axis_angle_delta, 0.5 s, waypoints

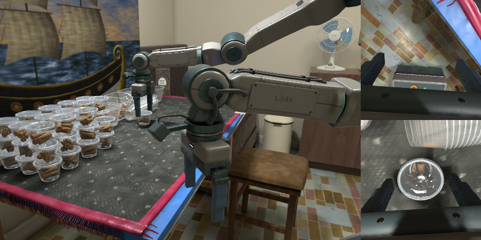R 648 -668 56, 0 0 -100, -70 -72 0, 86. L 707 33 72, 0 0 -100, 0 -100 0, 110. Camera 912 452 364, -34 -89 -29, -93 36 0

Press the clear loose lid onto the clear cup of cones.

right position: -0.2 0.1 1.7; gripper: 8.8
left position: 0.0 0.0 0.0; rotation: -0.74 -0.66 -0.13 0.1
